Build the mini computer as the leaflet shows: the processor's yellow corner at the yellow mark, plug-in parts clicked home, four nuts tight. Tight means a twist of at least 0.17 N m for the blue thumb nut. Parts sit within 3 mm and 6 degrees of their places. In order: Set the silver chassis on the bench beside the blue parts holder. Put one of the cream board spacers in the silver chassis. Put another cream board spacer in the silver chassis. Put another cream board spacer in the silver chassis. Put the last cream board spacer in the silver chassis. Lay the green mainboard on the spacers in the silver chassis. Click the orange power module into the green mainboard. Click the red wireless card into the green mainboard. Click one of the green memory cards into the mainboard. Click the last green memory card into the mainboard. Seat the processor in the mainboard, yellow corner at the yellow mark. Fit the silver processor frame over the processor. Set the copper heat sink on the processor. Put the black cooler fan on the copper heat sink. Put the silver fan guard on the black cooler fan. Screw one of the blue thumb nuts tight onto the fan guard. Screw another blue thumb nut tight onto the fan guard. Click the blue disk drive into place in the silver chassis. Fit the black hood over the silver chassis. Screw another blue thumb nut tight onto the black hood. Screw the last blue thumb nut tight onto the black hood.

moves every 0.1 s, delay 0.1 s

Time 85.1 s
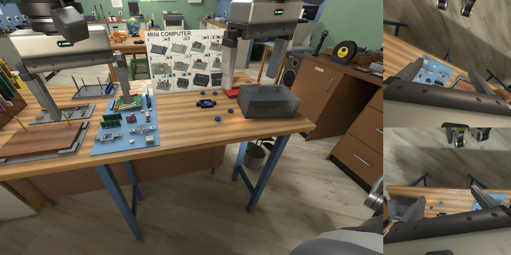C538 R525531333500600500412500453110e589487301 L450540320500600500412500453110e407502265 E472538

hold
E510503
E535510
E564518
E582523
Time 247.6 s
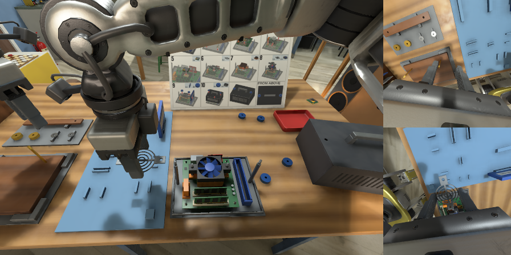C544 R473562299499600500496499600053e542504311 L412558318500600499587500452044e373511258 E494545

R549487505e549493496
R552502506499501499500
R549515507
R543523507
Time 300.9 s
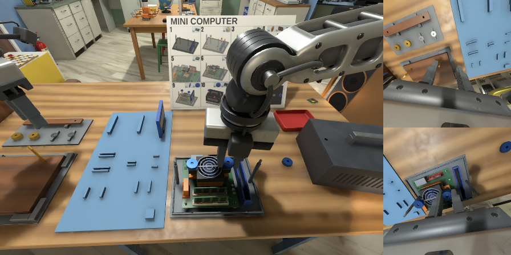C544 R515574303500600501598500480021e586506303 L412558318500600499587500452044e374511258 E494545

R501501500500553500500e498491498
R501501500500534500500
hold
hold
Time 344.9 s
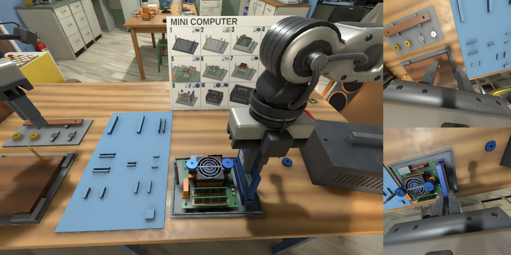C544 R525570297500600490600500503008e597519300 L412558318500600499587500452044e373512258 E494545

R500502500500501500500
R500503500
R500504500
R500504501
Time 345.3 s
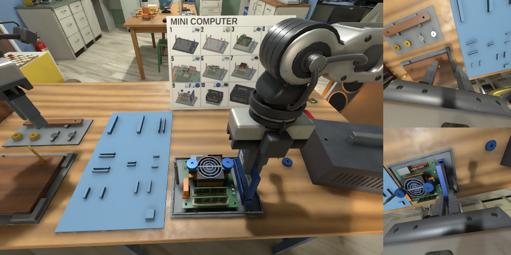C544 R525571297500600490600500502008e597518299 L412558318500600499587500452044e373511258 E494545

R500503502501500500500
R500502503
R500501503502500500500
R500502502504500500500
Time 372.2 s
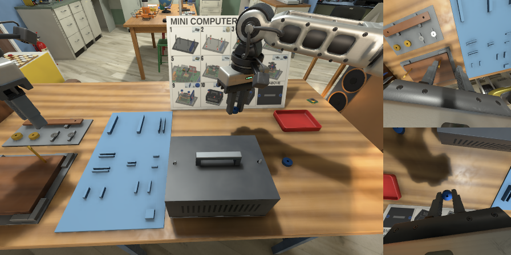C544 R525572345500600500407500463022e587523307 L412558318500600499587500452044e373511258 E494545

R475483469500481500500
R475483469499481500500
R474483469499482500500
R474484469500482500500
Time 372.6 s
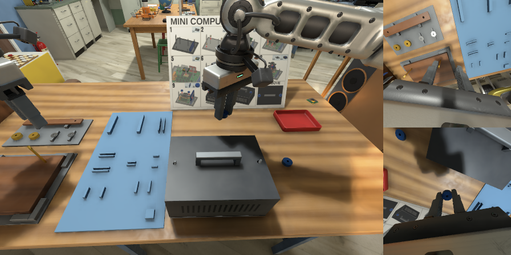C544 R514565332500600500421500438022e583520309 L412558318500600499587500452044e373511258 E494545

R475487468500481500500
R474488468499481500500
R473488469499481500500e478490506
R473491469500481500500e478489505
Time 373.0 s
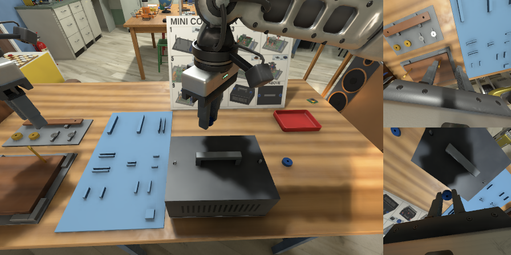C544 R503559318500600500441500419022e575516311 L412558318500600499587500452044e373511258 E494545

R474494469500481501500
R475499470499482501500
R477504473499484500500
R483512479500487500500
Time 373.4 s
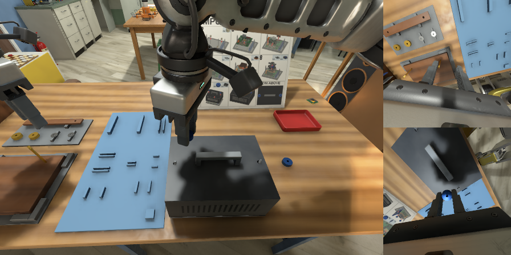C544 R492557305500600500465500406022e565513313 L412558318500600499587500452044e373511258 E494545

R489519485500491500500
R495519492
R498514497
R500507500
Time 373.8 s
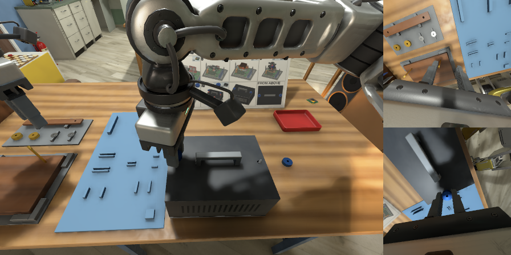C544 R488564299500600499476500403022e558516315 L412558318500600499587500452044e373511258 E494545

R500502500500499500500
R500500500
hold
hold
R499502500
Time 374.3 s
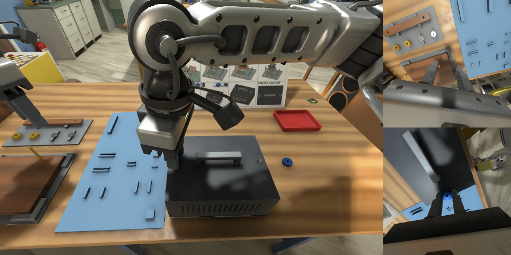C544 R488565299500600500477500403022e558517315 L412558318500600499587500452044e373511258 E494545

R498504501
R499504501
R499503501
R500504500
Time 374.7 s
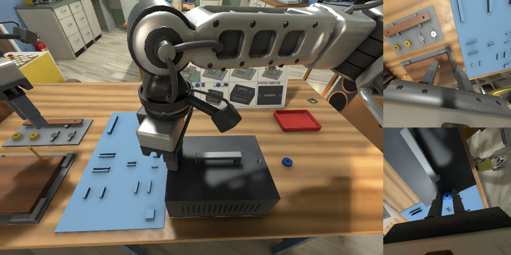C544 R488567300500600499477500403022e558518315 L412558318500600499587500452044e373511258 E494545

R500504500
hold
hold
R500500500
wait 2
R500501500
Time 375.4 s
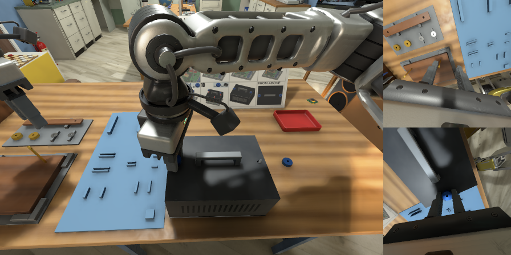C544 R488568300500600500477500403022e558518315 L412558318500600499587500452044e373511258 E494545

R500502501500503500500
R500502501500522500500
R500501501500543500500
R500501500500553500500e500490498
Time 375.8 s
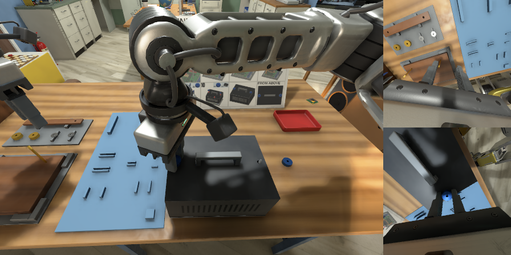C544 R487568300500600499456500410022e558518315 L412558318500600500587500452044e373511258 E494545

R500501500500554500500
R500501500500554500500
R500501501500555500500
R500501501500555500500
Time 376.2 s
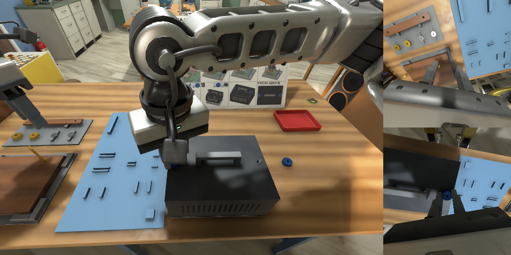C544 R487568300500600499405500468022e558515315 L412558318500600499587500452044e373511258 E494545

R500501501500555500500
R500501501500554500500e500488497
R500501501500554500500
R500501501500555500500
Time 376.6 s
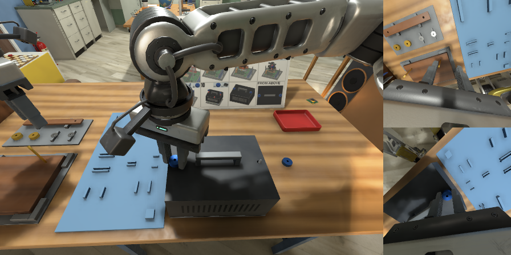C544 R487569300500600500411500546022e558511314 L412558318500600500587500452044e373512258 E494545

R499501501500555500500
R500501501500555500500
R500501501500555500500
R500501501500555500500e498486495
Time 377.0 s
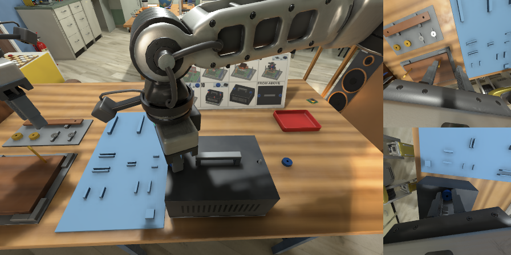C544 R487569300499600500472500596022e558507313 L412558318500600500587500452044e373511258 E494545

R499501501500554500500
R499501501500554500500
R499501501500555500500
R500501501500555500500
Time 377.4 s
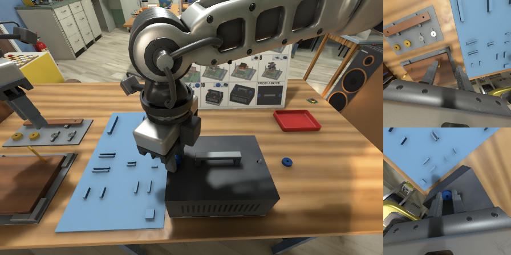C544 R487569300500600500550500587022e558502311 L412558318500600499587500452044e373511258 E494545

R500501501500555500500
R500501501500554500500e496485493
R500501501500554500500
R500501501500555500500
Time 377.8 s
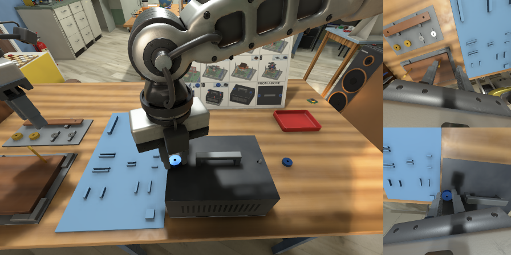C544 R488569300500600500597500524022e557496308 L412558318500600500587500452044e373512258 E494545

R500501501500555500500
R500501501500555499500
R500501500500551499500e493483490
R500501500500532500500
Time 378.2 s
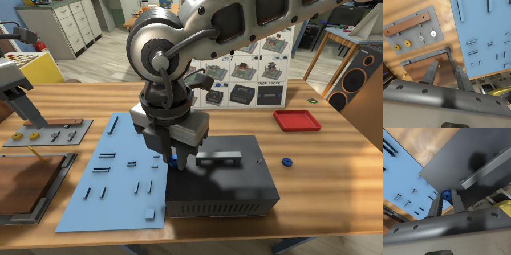C544 R488569300500600500585500447022e555490305 L412558318500600499587500452044e373511258 E494545

R500501500500512500500
hold
hold
R500501500500500500514
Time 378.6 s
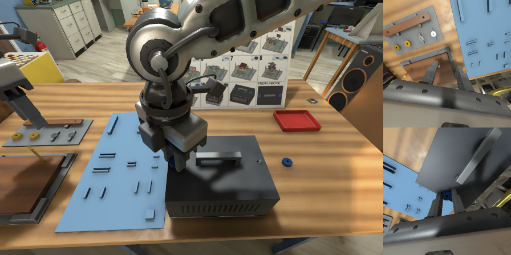C544 R488569300500600500573500431022e554487303 L412558318500600499587500452044e373511258 E494545

R500501500500500500507
R500501500500499500500
hold
R500500500500496500500
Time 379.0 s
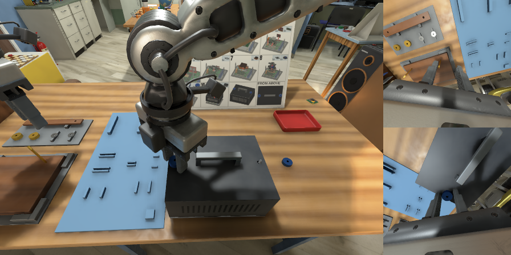C544 R488569300500600500573500432029e554487303 L412558318500600499587500452044e373512258 E494545

R500499500500478500500
R500499500500458500500
R500500501500449500500
R500500501500447500500
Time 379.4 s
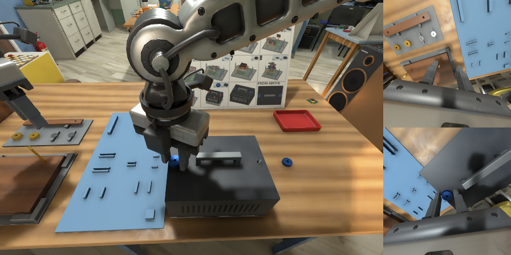C544 R488569300500600500594500466029e555490305 L412558318500600499587500452044e373511258 E494545

R500500500500447500500
R500500500500447500500
R500500500500447500500
R499500500500447500500e502511505
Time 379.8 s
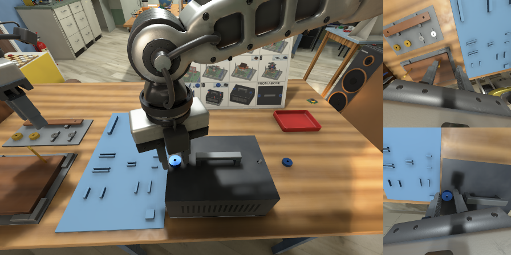C544 R488569300500600500590500543029e557497309 L412558318500600499587500452044e373511258 E494545

R499500500500447500500
R500500500500447500500
R500500500500447500500
R500500500500446500500e501510504
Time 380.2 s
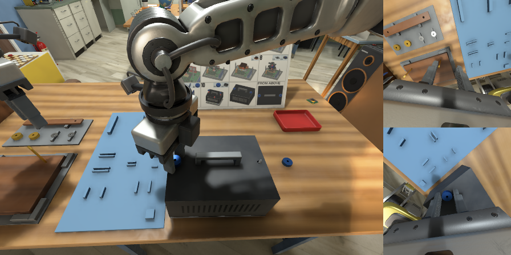C544 R487569300500600500534500594029e558502311 L412558318500600499587500452044e373511258 E494545

R500500500500446500500
R500500500500447500500
R500501500500447500500
R500501500500447500500
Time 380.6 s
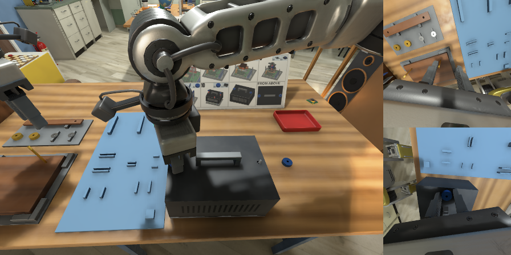C544 R487569300500600500457499590029e558507313 L412558318500600499587500452044e373512258 E494545

R500500500500447500500e501508502
R500500500500447500500
R500499500500447500500
R500500500500447500500
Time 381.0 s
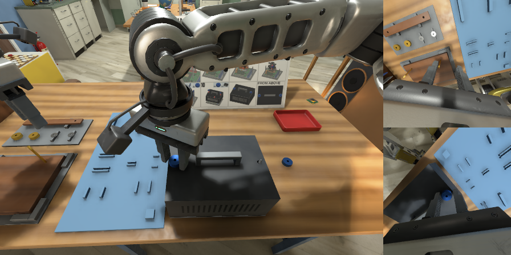C544 R487569300499600500406499534029e558511314 L412558318500600499587500452044e373511258 E494545

R500500500500447500500
R500500500500450500500e499506501
R500500500500468499500
hold
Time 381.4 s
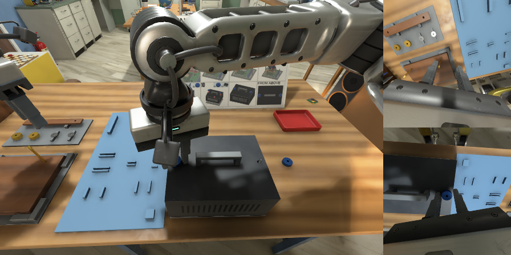C544 R487568300499600500407499462029e558515315 L412558318500600499587500452044e373511258 E494545

hold
R500500500500500500470
hold
hold
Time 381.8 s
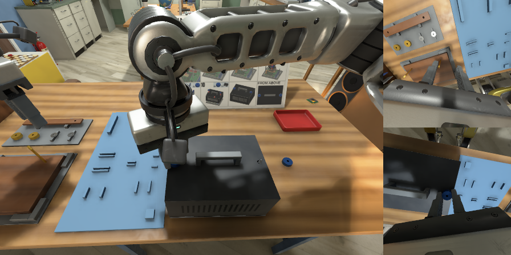C544 R487568300500600500409500458021e558515315 L412557318500600499587500452044e373511258 E494545

hold
R500500500500504500500
R500500500500522501500
R500500500500543501500
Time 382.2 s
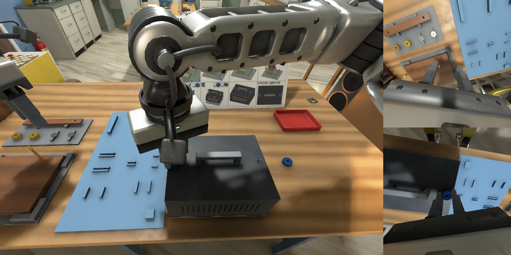C544 R487568300500600500407500464021e558515315 L412557318500600499587500452044e373511258 E494545

R499500500500553500500
R499500500500554500500e500489498
R499500500500554501500
R499500500500555500500
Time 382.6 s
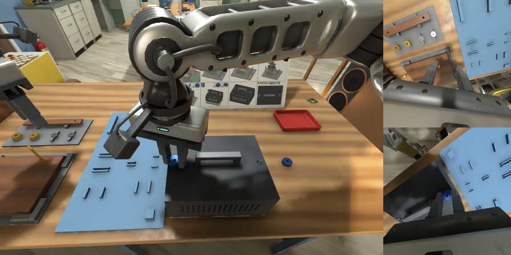C544 R487569300500600500407500538021e558512314 L412558318500600499587500452044e373512258 E494545

R499500500500555500500
R499500500500555501500
R499500500500554501500e501488496
R499500501500554500500
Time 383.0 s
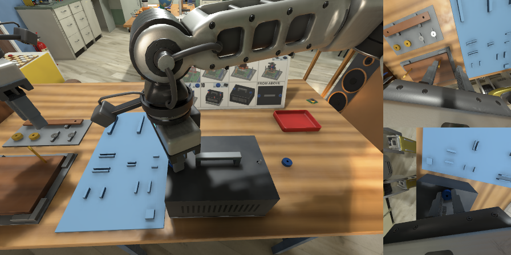C544 R487569300500600500464500593021e558508313 L412558318500600499587500452044e373512258 E494545

R499500501500555500500
R499500501501555500500
R499500501501555500500e498486495
R499500501501555500500
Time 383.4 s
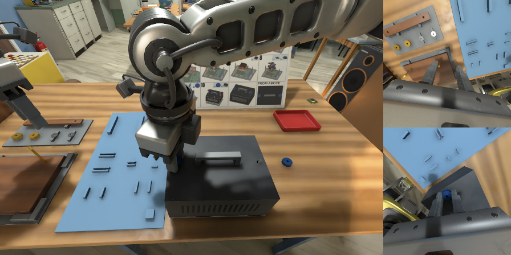C544 R488569300500600500542500591021e558503311 L412558318500600499587500452044e373511258 E494545

R499500501501554500500
R499500501500554500500
R499500501500555500500e497484492
R499500502501555500500
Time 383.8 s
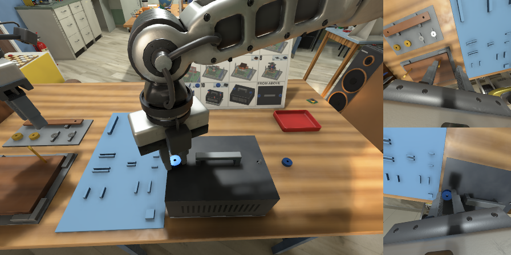C544 R488569300500600500594500533021e557498309 L412558318500600499587500452044e373511258 E494545

R500500502501555500500
R500500502500555500500
R500500502500554500500
R500500501500551499500
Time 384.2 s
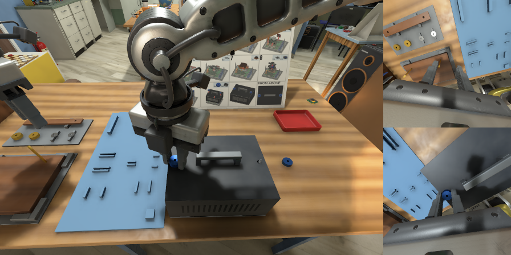C544 R488569300500600500589500455021e556491306 L412558318500600500587500452044e373511258 E494545

R500500501500532499500
R500500501501512499500
hold
R500500501500500500500
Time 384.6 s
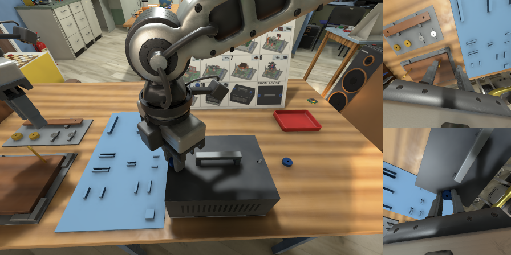C544 R487569300501600500566500424021e554487303 L412558318500600499587500452044e373511258 E494545

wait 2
R500500501500500500514
R500500501500500500509
R500500500500496500500
R500500500500478500500
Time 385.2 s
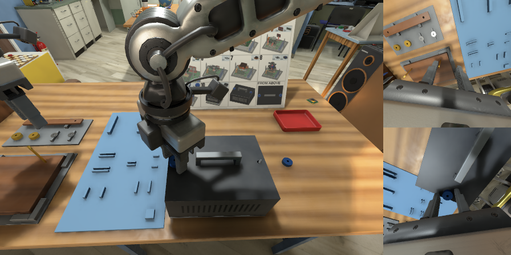C544 R487569300500600500565500424030e554487303 L412558318500600499587500452044e373511258 E494545

R500500500500459500500
R500500500500449500500
R500500500500447500500e504512507
R500500500500447500500
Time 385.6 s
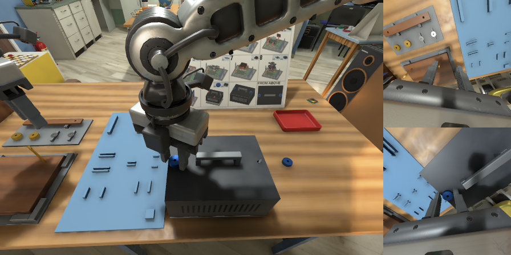C544 R487568300500600500594500465030e556492306 L412558318500600499587500452044e373511258 E494545

R500500500500448500500
R500500500500448500500
R500500500500447500500
R500500500500447500500
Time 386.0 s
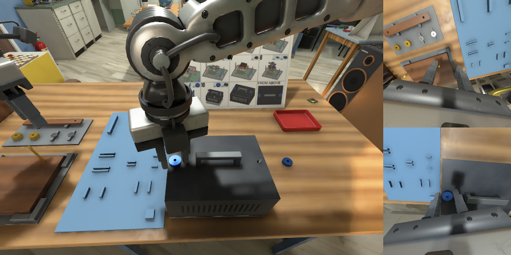C544 R487568300500600500591500541030e557497309 L412558318500600499587500452044e373511258 E494545

R500501500500447500500
R500501500500447500500e502509504
R500500500500448500500
R500500500500448500500
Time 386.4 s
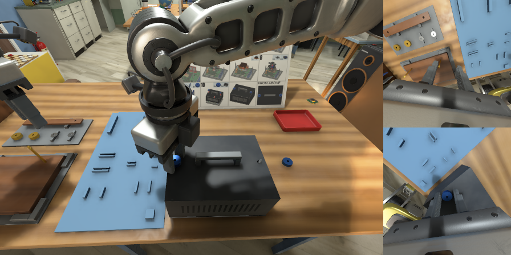C544 R487569300500600500536500593030e558503311 L412558318500600499587500452044e373511258 E494545

R500500500500447500500
R500500500500447500500
R500500500500447500500
R500501500500447500500e501507502
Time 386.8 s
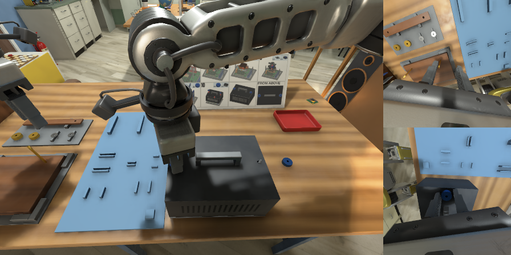C544 R487569300500600500460499592030e558508313 L412558318500600499587500452044e373511258 E494545

R500500500500448500500
R500500500500448500500
R500500500500447500500
R500500500500447500500
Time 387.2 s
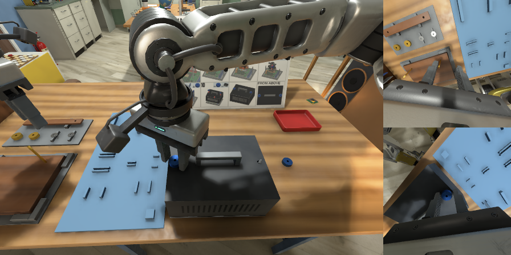C544 R487569300499600500407499538030e558511314 L412558318500600499587500452044e373511258 E494545

R500499500500447500500
R500500500500447500500
R501500500500448500500e499506501
R501500500500448500500
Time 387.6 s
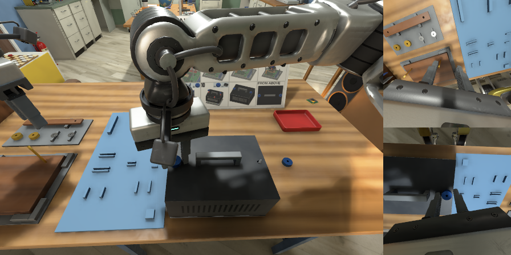C544 R487568300499600500408499462030e558516315 L412558318500600499587500452044e373511258 E494545

R500500500500447500500
R500501500500447499500
R500500500500451500500
R500500500500469500500
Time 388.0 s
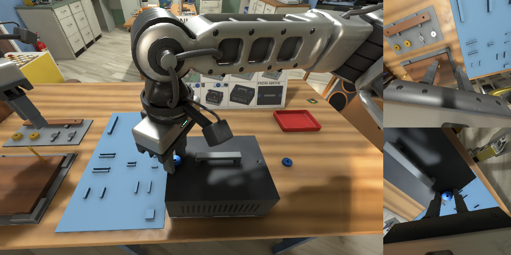C544 R488569300500600499461499408030e558519315 L412558318500600499587500452044e373511258 E494545

R500500500500488500500
hold
R500500500501500500470
hold
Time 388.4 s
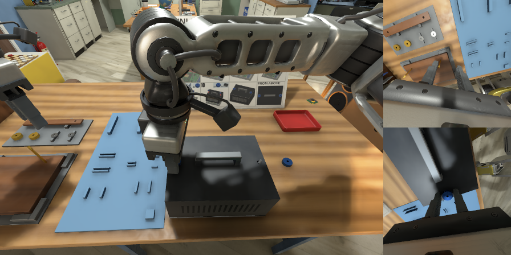C544 R488569300500600499488499401030e558520316 L412558318500600499587500452044e373511258 E494545

hold
hold
R500500500500504500500
R500500500500524500500e500494499
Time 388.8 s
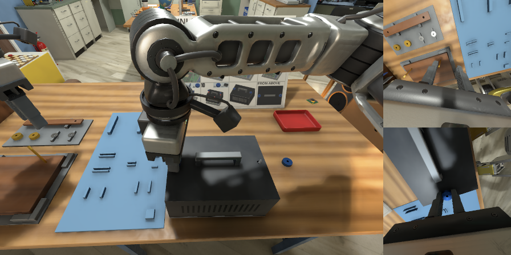C544 R488569300500600500488500401021e558520316 L412558318500600499587500452044e373512258 E494545

R499500500500545500500
R499500501500555500500
R499500501500556500500
R500500501500557500500e502490498
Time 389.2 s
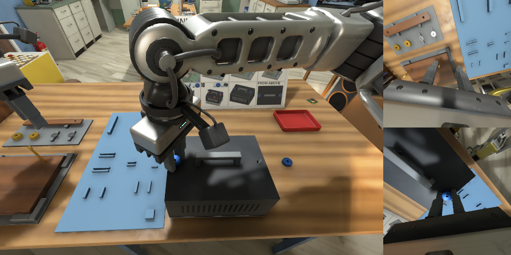C544 R487569300500600500439500421021e558518315 L412558318500600499587500452044e373511258 E494545

R500500501500557500500
R500500501500557500500
R500500501500557500500
R500500501500557500500
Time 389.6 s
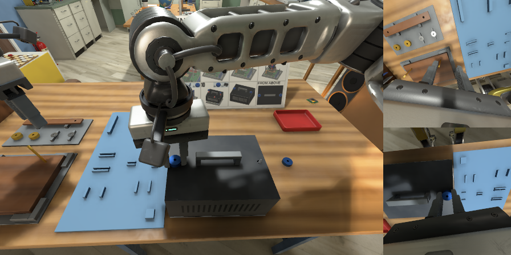C544 R487568300500600499400500493021e558514315 L412557318500600500587500452044e373511258 E494545

R500500502500557500500e501488497
R500500501500557500500
R500499501501557500500
R500499501501557500500
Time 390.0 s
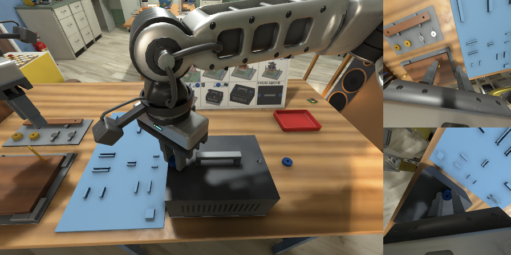C544 R487569300500600500428500569021e558510314 L412557318500600500587500452044e373511258 E494545

R500500501500557500500
R500500501500557500500e499487496
R500500501500557500500
R500500501500557500500
